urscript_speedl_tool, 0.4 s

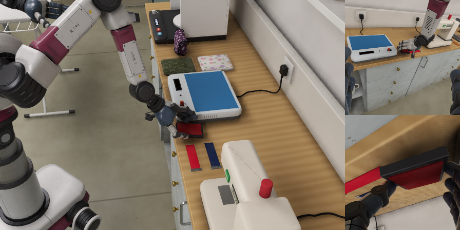R 40 872 979, 64 77 -1, 24 -18 95, 66, tips 0 -18 148, 23 61 148, 0 65 147, -23 65 147. L -418 574 1266, 89 24 -40, -37 -14 -92, 126, tips 0 76 145, 23 -74 147, 0 -74 147, -23 -74 147. Camera 920, -1 63 78, 100 1 0

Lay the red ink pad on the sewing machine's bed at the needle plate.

speedl(in_tool([-0.143, -0.130, -0.070, -0.05, 0.01, -0.07]), a=5) # right
rq_move(152) # right
set_thumb([0.000, 0.000, 0.000]) # right
set_index([0.000, 0.000, 0.000]) # right
set_middle([0.000, 0.000, 0.000]) # right
set_ring([0.000, 0.000, 0.000]) # right
speedl(in_tool([0.000, 0.000, 0.000, 0.00, 0.00, 0.00]), a=5) # left
rq_move(0) # left
set_thumb([0.000, 0.000, 0.000]) # left
set_index([0.000, 0.000, 0.000]) # left
set_middle([0.000, 0.000, 0.000]) # left
set_ring([0.000, 0.000, 0.000]) # left
